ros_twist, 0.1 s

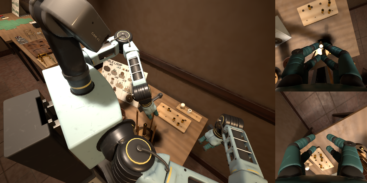R 480 -328 190, 0 0 -100, -96 29 0, 28, tips 18 -22 131, 19 22 131, -19 22 131, -19 -22 131. L 327 -43 261, 31 -3 -95, -12 -99 0, 3, tips 19 10 130, 19 -10 130, -19 -6 130, -19 4 130. Base. Camera 22 -312 857, 42 55 -72, 81 -59 2

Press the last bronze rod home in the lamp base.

right_twist: {linear: {x: 0.000, y: 0.000, z: 0.000}, angular: {x: 0.00, y: 0.00, z: 0.00}}
right_gripper: {position: 0.027}
right_thumb: {thumb_x: 0.000, thumb_y: 0.000, thumb_z: 0.000}
right_index: {index_x: 0.000, index_y: 0.000, index_z: 0.000}
right_middle: {middle_x: 0.000, middle_y: 0.000, middle_z: 0.000}
right_ring: {ring_x: 0.000, ring_y: 0.000, ring_z: 0.000}
left_twist: {linear: {x: 0.008, y: -0.003, z: 0.036}, angular: {x: 0.00, y: 0.00, z: 0.00}}
left_gripper: {position: 0.000}
left_thumb: {thumb_x: 0.000, thumb_y: 0.000, thumb_z: 0.000}
left_index: {index_x: 0.000, index_y: 0.000, index_z: 0.000}
left_middle: {middle_x: 0.000, middle_y: 0.000, middle_z: 0.000}
left_ring: {ring_x: 0.000, ring_y: 0.000, ring_z: 0.000}
cmd_vel: {linear: {x: 0.000, y: 0.000}, angular: {z: 0.00}}
